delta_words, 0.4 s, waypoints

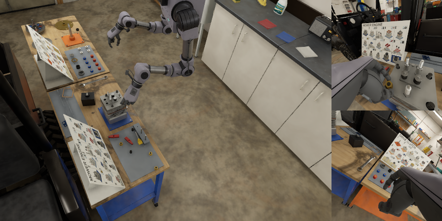R -298 1098 1474, 1 100 0, -89 1 -46, 19, tips 15 22 124, 23 71 125, 5 43 74, -11 40 66, -27 37 60. L -163 1089 914, -38 91 18, 23 -10 97, 10, tips 15 -29 124, 22 -65 126, 5 -43 74, -11 -40 66, -27 -37 60. Base. Camera 1256, 7 78 62, 100 -9 0

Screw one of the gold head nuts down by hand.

R right 0t500500499i499500500m500500499r500500499l500500500 L right 15 up 1 near 4 cw 13 open 1t500500500i500500500m500500499r500500500l500500500 B500500500
